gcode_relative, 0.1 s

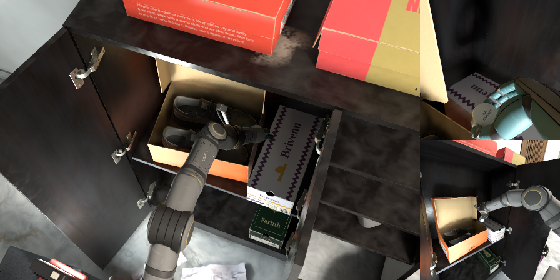R 699 -39 186, 56 12 -82, 20 -98 0, 34, tips 13 14 105, 18 60 105, 4 61 105. Camera 21 -247 1424, 43 23 -88, 38 -92 -6

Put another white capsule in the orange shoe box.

G91 G1 X7.1 Y16.6 Z-10.9 A-0.1 B0.0 C0.8 S19.2
